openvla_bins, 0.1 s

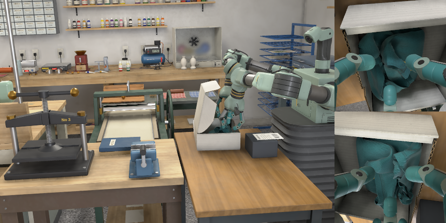R 286 23 1794, -16 99 3, 87 15 -46, 43, tips 0 -29 147, 25 15 147, -25 15 146. L 284 61 1677, -15 86 49, -89 10 -45, 43, tips 0 30 147, 25 -15 146, -26 -15 146. Base. Camera 622, -3 -96 -27

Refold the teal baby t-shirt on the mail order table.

130 124 128 129 129 128 77 128 128 128 128 128 128 128 128 128 130 124 126 128 127 128 77 128 128 128 128 128 128 128 128 128 128 128 128
